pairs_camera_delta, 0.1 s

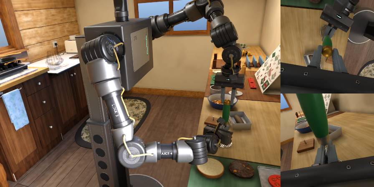R 397 157 982, 67 -20 71, 74 21 -63, 5. L 375 33 915, 7 92 39, -88 -13 45, 26. Base. Camera 632, -7 -92 -39

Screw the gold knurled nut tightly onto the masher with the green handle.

R: position x=-1 y=+0 z=+0 rotation rx=+0.0 ry=-0.5 rz=-0.3 grip=+40 | L: position x=+0 y=+0 z=+0 rotation rx=+0.0 ry=+0.5 rz=+0.2 grip=+24 | base forward=+0 left=+0 turn_left=+0.0
